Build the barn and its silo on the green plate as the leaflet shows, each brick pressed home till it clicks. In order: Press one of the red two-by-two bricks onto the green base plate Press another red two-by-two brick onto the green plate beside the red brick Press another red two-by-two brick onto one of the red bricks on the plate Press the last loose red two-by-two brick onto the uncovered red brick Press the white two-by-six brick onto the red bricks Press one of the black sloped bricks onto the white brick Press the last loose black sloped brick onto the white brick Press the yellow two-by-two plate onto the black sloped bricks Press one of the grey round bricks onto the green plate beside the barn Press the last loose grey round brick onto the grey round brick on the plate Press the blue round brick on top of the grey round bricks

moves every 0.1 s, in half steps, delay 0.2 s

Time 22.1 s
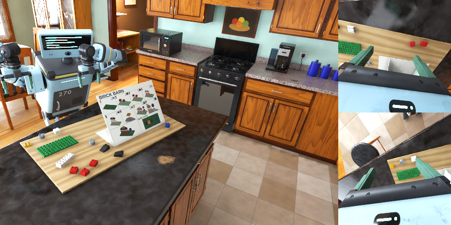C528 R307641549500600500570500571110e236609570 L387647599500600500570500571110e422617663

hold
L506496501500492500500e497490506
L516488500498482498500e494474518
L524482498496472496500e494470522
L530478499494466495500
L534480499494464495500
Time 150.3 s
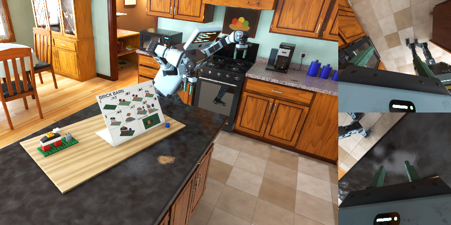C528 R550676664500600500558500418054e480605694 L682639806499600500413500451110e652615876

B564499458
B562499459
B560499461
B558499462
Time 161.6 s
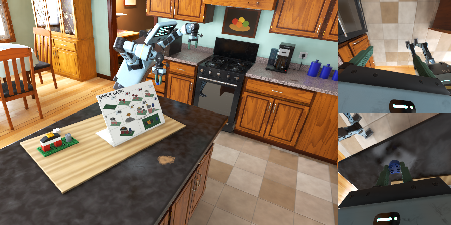C528 R489676703500600500580500440030e416605708 L568639881500600500434500425110e528615933

B438491535
B440491533
B442491532
B445492531
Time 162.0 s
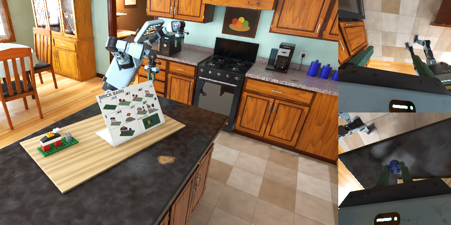C528 R475676711500600500586500449030e401605708 L533639897500600500443500418110e487615945

B448493529
B451493527
B455493525
B458494524
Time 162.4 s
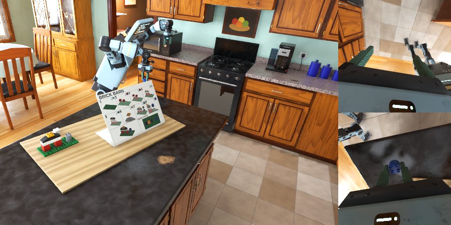C528 R462676717500600500590500457030e389605707 L503639907500600500451500413110e452615950

B461494522
B464495520
B468496518
B472497515
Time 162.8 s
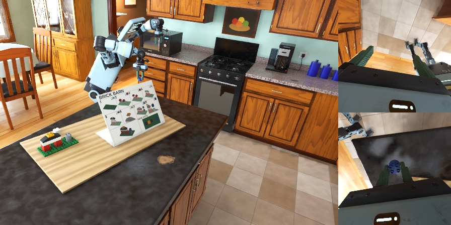C528 R452676720500600500593500464030e379605705 L479639912500600500457500410110e424615953

B476497513
B480497511
B485498509
B489499507
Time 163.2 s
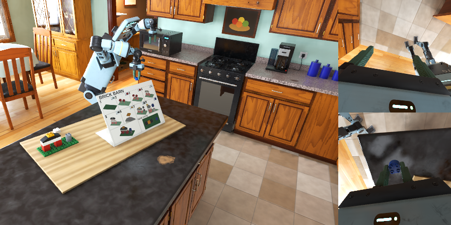C528 R445676722500600500595500468030e373605704 L464639916500600500461500408110e405615953

B493499504
hold
hold
hold
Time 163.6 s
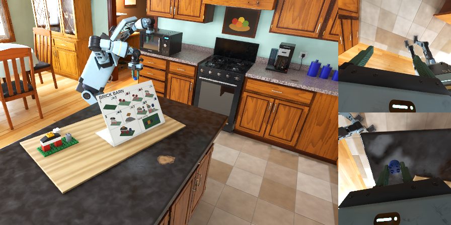C528 R443676723500600500595500470030e370605703 L458639916500600500463500407110e398615953

hold
hold
hold
hold
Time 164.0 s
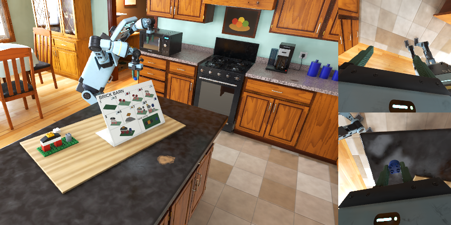C528 R443676723500600500595500470030e370605703 L458639916500600500463500407110e398615953

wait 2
B501498498
B501494496
B502491493
B503488491
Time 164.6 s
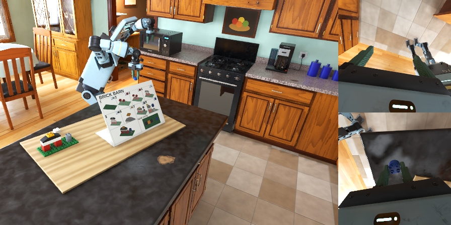C528 R443676723500600500595500470030e370605703 L458639916500600500463500407110e398615952

B504485488
B504482486
B504479484
B505476482
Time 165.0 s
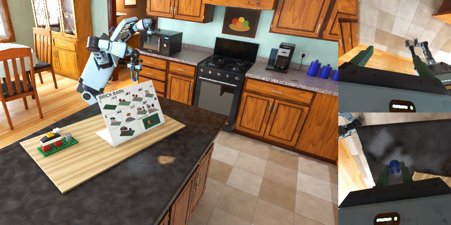C528 R442676715500600500594500467030e368605697 L463639908500600500460500408110e403615946

B506474479
B506472477
B507470476
B507468475
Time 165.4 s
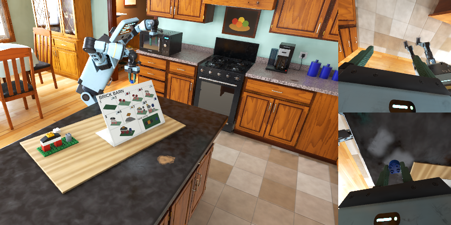C528 R438676700500600500592500462030e364605686 L470639892500600500455500411110e413615933

B507466474
B507464473
B508463471
B508462470
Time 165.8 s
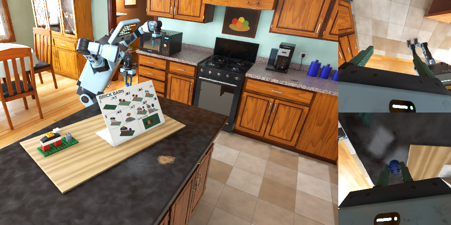C528 R433676680500600500589500455030e357605672 L479639869499600500448500414110e425615914

B508462470
B508461470
B509461470
B509461470
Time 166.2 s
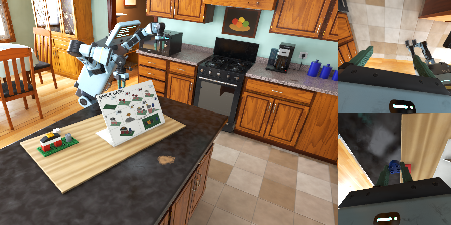C528 R424676657500600500585500447030e348605656 L487639840499600500441500419110e437615891

B508461470
B508462470
B508463471
B507464471
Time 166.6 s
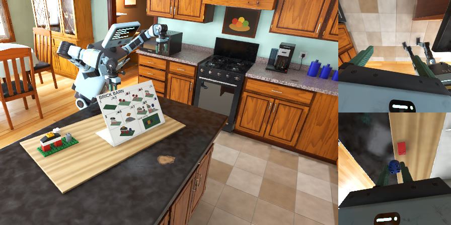C528 R413676634500600500580500439030e337605640 L493640811499600500434500425110e448615865

B507465473
B507467474
B507469476
B506471477
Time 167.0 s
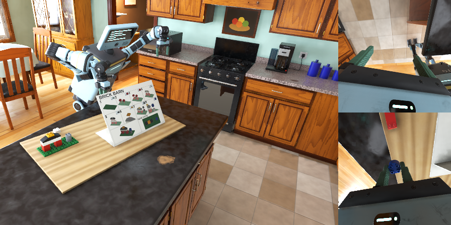C528 R400676613500600500574500433030e326605626 L495639783499600500427500431110e455615841

B506473479
B506475481
B505478483
B504481485
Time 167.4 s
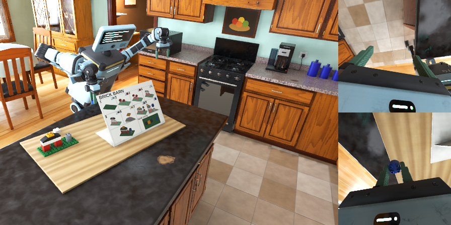C528 R389676598500600500569500428030e315605615 L496639760500600500423500437110e460615821

B503484487
B503487490
B503490492
B502494495
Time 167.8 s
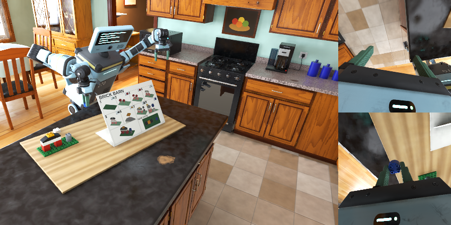C528 R381676588500600500565500424030e308605609 L495639744500600500420500440110e462615807

B501497497
hold
hold
hold
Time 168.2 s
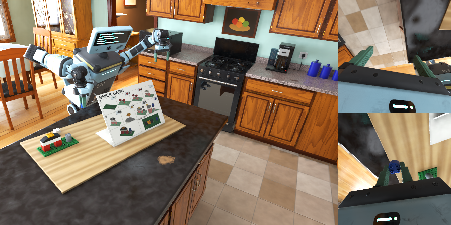C528 R378676584500600500564500423030e306605606 L495639739500600500419500442110e463615802

hold
R498504474500498500500
R495510445500496500500
R491516423500494500500
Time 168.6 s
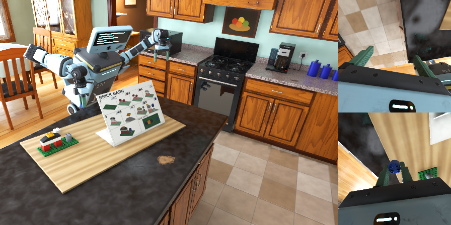C528 R378676584500600500564500423030e306605607 L495639739500600500419500442110e463615802

R489520407500492500500
R491520403500492500500
R491520401498492500500
R494520399498490500500
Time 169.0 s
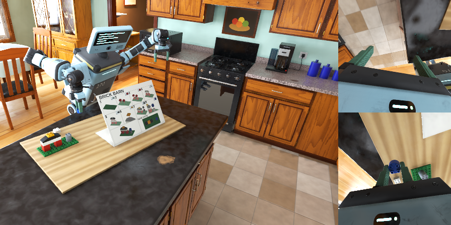C528 R376679568501600501567500426030e307611601 L495639739500600500419500442110e463615802

R494520399498490502500
R491526401498492500500
R491530409498492500500
R493530429498494500500
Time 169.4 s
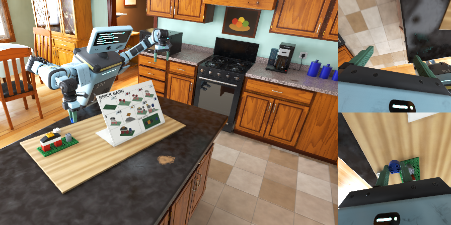C528 R374684547500600501572501431030e313619592 L495639739500600500419500442110e463615802

R497528451498496500500
R500518476
hold
hold
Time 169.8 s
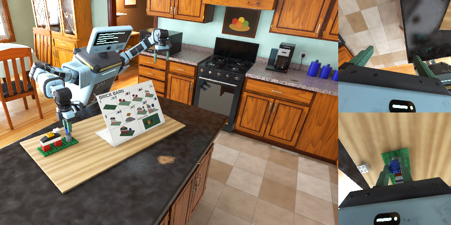C528 R373690531500600501575500434030e319626586 L495639739500600500419500442110e463615802

hold
hold
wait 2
R500502500
R502504498
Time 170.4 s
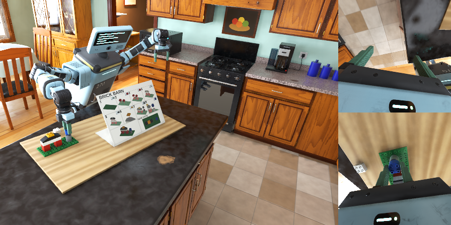C528 R373691530500600500575500434030e320627586 L495639739500600500419500442110e463615802

R502504498
R500502500
hold
hold
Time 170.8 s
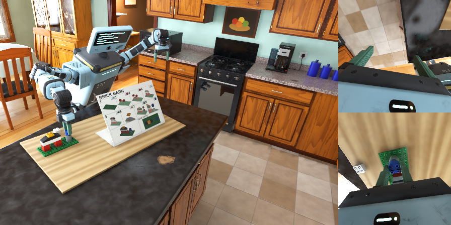C528 R373692530500600500575500434030e320627585 L495639739500600500419500442110e463615802

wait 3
R498502500
R498502500500498500500
hold
hold
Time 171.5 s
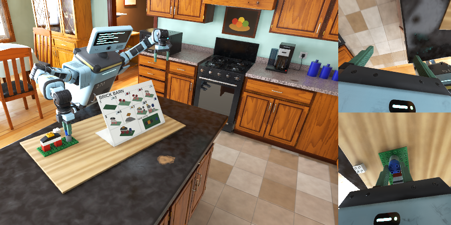C528 R373692530500600500576500434030e320627586 L495639739500600500419500442110e463615802

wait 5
R498500500
R498500500500502500500
hold
hold
hold
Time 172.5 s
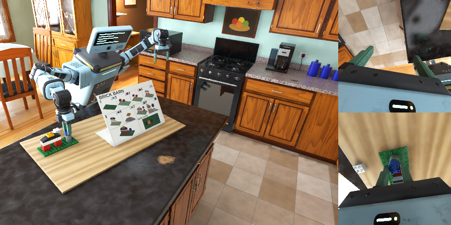C528 R372692530500600500576500435030e320627586 L495639739500600500419500442110e463615802

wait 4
R500506500
R500512502e502498500
R498516502
R498518500
R498520500
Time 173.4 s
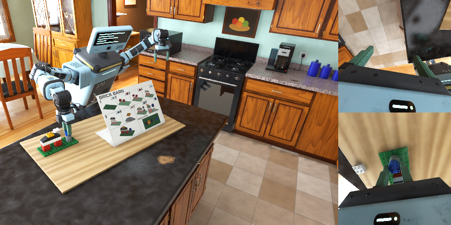C528 R372693530500600500575500434030e320627586 L495639739500600500419500442110e463615802

R498518500
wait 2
R498510500
R498504500
R498502500
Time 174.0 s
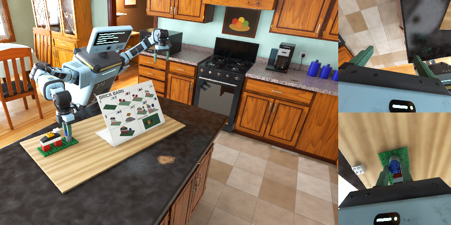C528 R372693530501600499575499434030e320627586 L495639739500600500419500442110e463615802

hold
hold
R498502500500500500524
hold
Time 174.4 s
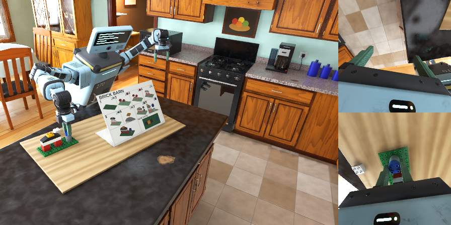C528 R372693530501600500575500434030e320627586 L495639739500600500419500442110e463615802

hold
hold
R500488504
R499466508
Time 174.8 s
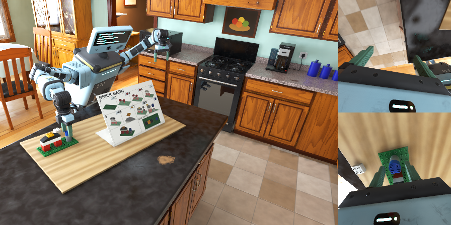C528 R372694530501600500575500434054e319627586 L495639739500600500419500442110e463615802

R496444520
R490432537
R487430555500500500540
R486434565502500502540e464458537
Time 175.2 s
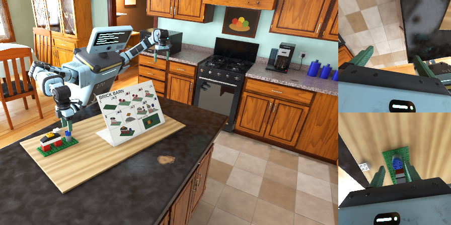C528 R371685533501600500575499434054e318625587 L495639739500600500419500442110e463615802

R485438569502500502540e466458541
R485438569502500500532e464462543
R486446563
R487456549
